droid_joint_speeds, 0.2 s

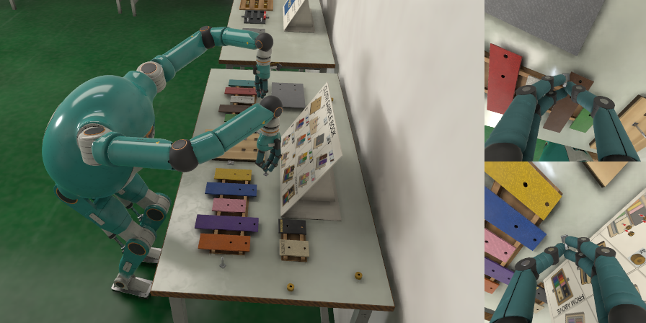R joints 127 45 -70 63 95 -103 -5, 627 -106 927, 0 -1 -100, 62 79 0, 0, tips 0 -7 145, 12 8 147, -12 5 146. L joints 119 90 -72 91 -77 99 -31, 534 375 921, 0 0 -100, 48 -88 0, 0, tips 0 7 146, 12 -8 147, -12 -3 146. Torso joints 324. Base. Camera 733 -1143 1813, -14 76 -64, 98 19 1

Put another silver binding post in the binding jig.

[0.00, 0.00, 0.00, 0.00, 0.00, 0.00, 0.01, 1.00, 0.000, 0.000, 0.000, 0.000, 0.000, 0.000, 0.000, 0.000, 0.000, 0.05, -0.25, 0.08, 0.15, 0.00, 0.02, 0.10, 1.00, 0.000, 0.000, 0.000, 0.000, 0.000, 0.000, 0.000, 0.000, 0.000, 0.001, 0.000, 0.000, 0.00]
